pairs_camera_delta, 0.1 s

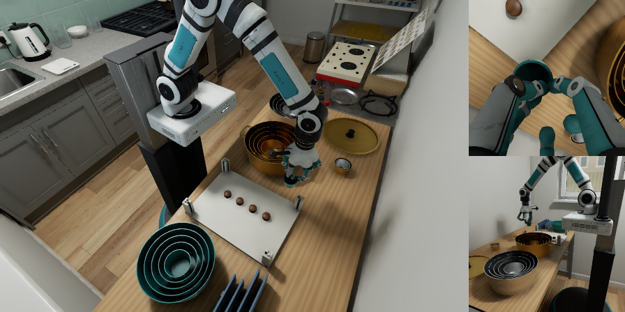R 216 65 830, 1 68 73, 73 -51 46, 29, tips 0 -13 146, 14 -4 147, 16 22 108, -16 22 108, -15 -4 147. Base. Camera 835, -3 -67 -74

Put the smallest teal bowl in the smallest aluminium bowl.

position x=+47 y=-22 z=+18 rotation rx=+0.3 ry=+0.1 rz=+0.3 grip=-15 thumb thumb_x=+0 thumb_y=+15 thumb_z=-9 index index_x=-2 index_y=-10 index_z=+0 middle middle_x=+0 middle_y=+0 middle_z=+0 ring ring_x=-1 ring_y=+0 ring_z=+0 little little_x=+2 little_y=-10 little_z=+0 | base forward=+0 left=+0 turn_left=+0.0
